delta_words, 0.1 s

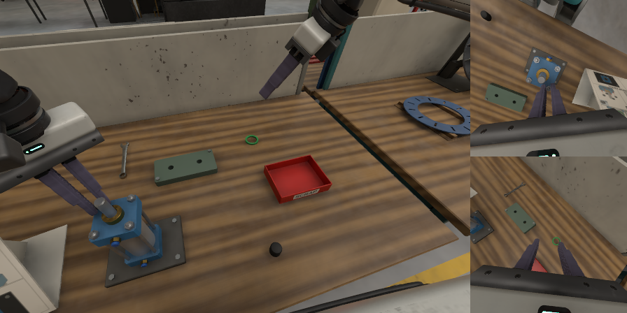R 89 238 446, -42 87 27, 55 0 84, 50. L -245 308 169, 0 100 0, -66 0 -75, 12. Base. Camera 498, 0 74 67, 100 0 0

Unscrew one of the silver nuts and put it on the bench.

R right 0 L right 0 ccw 26 close 12 B500500500
